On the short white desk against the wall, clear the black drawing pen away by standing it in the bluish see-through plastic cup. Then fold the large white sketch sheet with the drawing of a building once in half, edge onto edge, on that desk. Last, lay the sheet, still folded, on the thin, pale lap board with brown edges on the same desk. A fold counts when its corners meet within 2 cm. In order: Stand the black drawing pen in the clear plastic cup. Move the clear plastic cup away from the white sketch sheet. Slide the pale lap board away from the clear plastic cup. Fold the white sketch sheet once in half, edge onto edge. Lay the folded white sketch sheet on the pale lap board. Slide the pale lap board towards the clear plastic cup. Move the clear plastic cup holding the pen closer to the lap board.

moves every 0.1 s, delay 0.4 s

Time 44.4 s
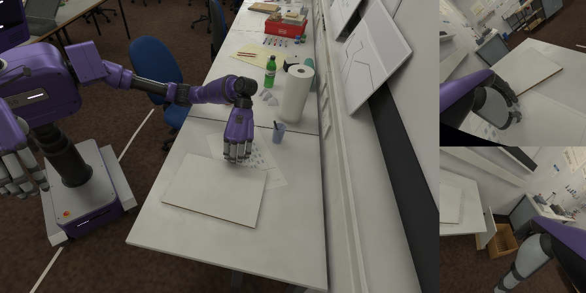C547 R344665381500600500553500415168t526482716i537682718m507683719r478684713l451681680e237636343 L512738460499600496522505598030t526446717i537390720m507390719r478389713l452386691e443719559

L496504492t501523501i500483500m500483500r500486500l500484500
L495505488499501500500t501534500i500477500m500482500r500485500l501479500
L496504487t502542499i500475500m500479500r500478500l501480500
L496504487t501545497i500466499m500472500r500478500l500474499
L496504487t501549495i500463498m500471500r500470500l500476497
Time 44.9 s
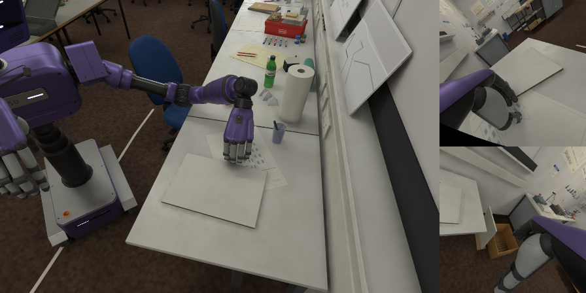C547 R344665381500600500553500415168t526482716i537682718m507683719r478684713l451681680e237636343 L512738458498600496522505598046t526453717i537382719m507381719r478380713l452376692e443719558

L495504487t501546493i500457496m500473500r500474500l500479494
L496503487499499500500t499539491i499461494m500476500r500472499l499482492
L496501487t501507501i499470493m500479500r500477499l499485493
L495501486500500499500t499486506i500484495m499482499l499489494
L495502486i501503502m500493499r500494500l499492496
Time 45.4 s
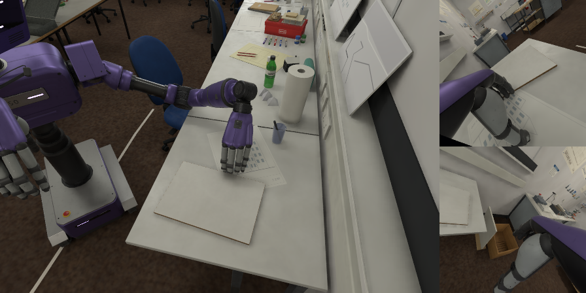C547 R344665381500600500553500415168t526482716i537682718m507683719r478684713l451681680e237636343 L510739450498600496523504597161t528521713i537331718m507338719r478339714l452336688e444719553

L496502486t498487505i501512506m500498500
L497503489t499490503i500513505
L497504495499500500500t500490503i500512504m500497500
L498505499t500491503i500509503
Lm500494499
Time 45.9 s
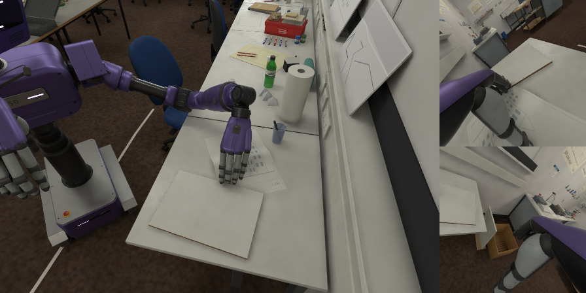C547 R344665381500600500553500415168t526482716i537682718m507683719r478684713l451681680e237636343 L508739443499600497522503597168t526524714i537307714m507318719r478316713l451321681e444719548

Lt501494502i501496499
Li501494498m500495499
Li500494498
Li500495498m500497500
Li500495498
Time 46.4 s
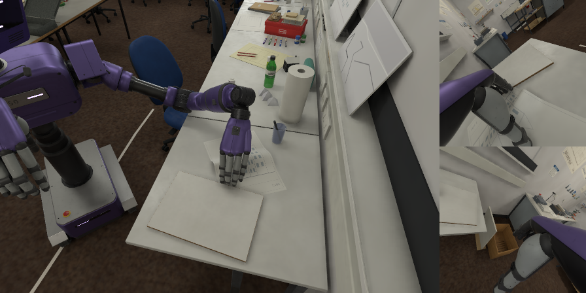C547 R344665381500600500553500415168t526482716i537682718m507683719r478684713l451681680e237636343 L508738442499600496522504597168t526519716i537323720m507317719r478316713l451321681e444720547

Lt502495501i500495498m500498500
Li500494498m500499500
hold
Li500494498
Lm500501501
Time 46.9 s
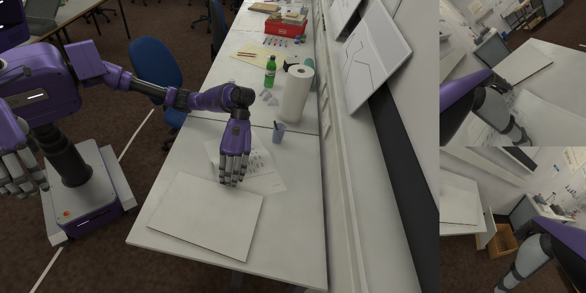C547 R344665381500600500553500415168t526482716i537682718m507683719r478684713l451681680e237636343 L508738442499600497522503597168t526518716i537320719m507315719r478316713l451321681e444719547

Lm500502500
Lt502496501
Li501500500
Lt502495501
L499496501t501483503i500510502m500509500r500508500l500507504
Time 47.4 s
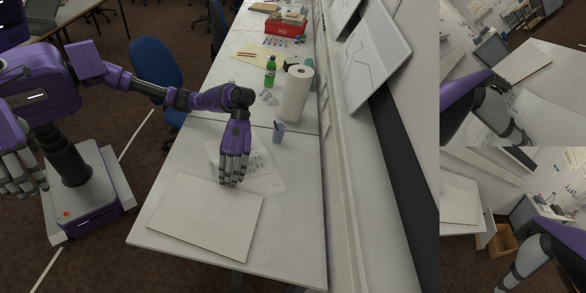C547 R344665381500600500553500415168t526482716i537682718m507683719r478684713l451681680e237636343 L508739442499600498523502597168t526518716i537315717m507316719r478316713l451321681e444719547

L500489502t500480502i500519502m500512500r500512500l500510505
L499484500t499484501i500517501m500513500r500511500l500510505
L495481496t499490499i500512500m500513500r500511500l500511505
L492484491t500488500i500512500m500512500r500511500l500511504
L491492487t500487500i500513500m500512500r500511500l501510503
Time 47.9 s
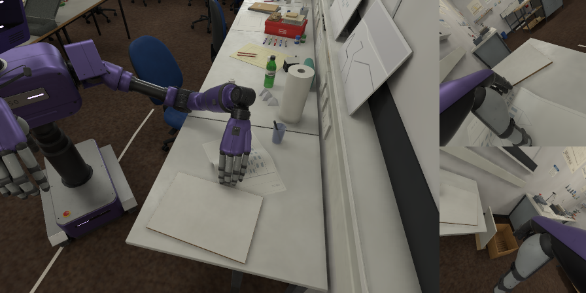C547 R344665381500600500553500415168t526482716i537682718m507683719r478684713l451681680e237636343 L508737442499600497523503597151t527503718i537327719m507325719r478324713l451329685e445719546

L492497485t500487500i500512500m500512500r500512500l501510501
L492498484499500500500t500490500i500513500m500512500r500512500l500513500
L493498485t500491500i500513500m500512500r500512500l500511500
L493497486t500491500i500512500m500512500r500512500l500511500
L494498490t500492500i500512500m500512500r500512500l500512500
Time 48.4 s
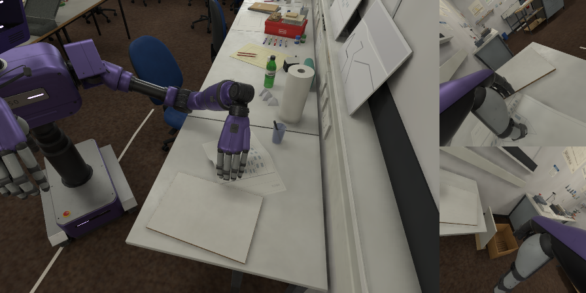C547 R344665381500600500553500415168t526482716i537682718m507683719r478684713l451681680e237636343 L505731437499600497522503597114t526485718i537347719m507344719r478341713l452345691e445717543

L495499495t500491500i500512500m500512500r500512500l500511500
Lt500504500i500512500m500512500r500512500l500511500
Lt500507500i500512500m500512500r500512500l500512500
Li500512500m500512500r500512500l500511500
L500500501i500505500m500512500r500512500l500505500
